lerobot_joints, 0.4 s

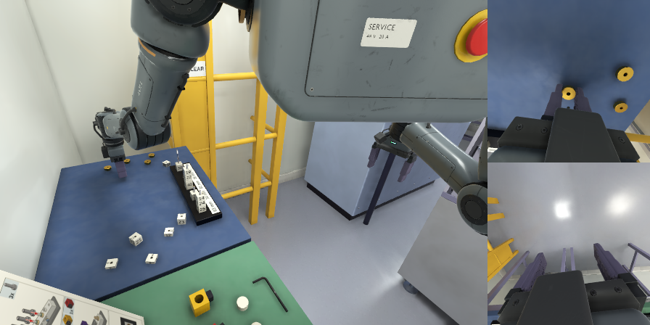R joints -20 8 5 125 32 -108 27, 300 -340 136, 0 0 -100, -87 -50 0, 94. L joints 25 21 35 48 -8 -80 82, 471 601 30, 0 0 -100, 91 41 0, 26. Torso joints 606. Base. Camera -340 197 538, 86 -8 -50, -7 -100 3
{"right_j1.pos": -19.7, "right_j2.pos": 8.4, "right_j3.pos": 5.2, "right_j4.pos": 124.9, "right_j5.pos": 32.0, "right_j6.pos": -108.4, "right_j7.pos": 27.3, "right_grip.pos": 100, "left_j1.pos": 25.2, "left_j2.pos": 20.8, "left_j3.pos": 34.6, "left_j4.pos": 48.2, "left_j5.pos": -8.0, "left_j6.pos": -80.3, "left_j7.pos": 82.4, "left_grip.pos": 28, "t1.pos": 606.2, "forward.pos": 0.0, "left.pos": 0.0, "turn_left.pos": 0.0}

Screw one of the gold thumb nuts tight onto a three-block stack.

{"right_j1.pos": -19.7, "right_j2.pos": 8.4, "right_j3.pos": 5.1, "right_j4.pos": 124.9, "right_j5.pos": 32.0, "right_j6.pos": -108.4, "right_j7.pos": 27.3, "right_grip.pos": 100, "left_j1.pos": 13.7, "left_j2.pos": 10.1, "left_j3.pos": 37.4, "left_j4.pos": 76.7, "left_j5.pos": -6.9, "left_j6.pos": -93.6, "left_j7.pos": 85.3, "left_grip.pos": 0, "t1.pos": 606.3, "forward.pos": 0.0, "left.pos": 0.0, "turn_left.pos": 0.0}
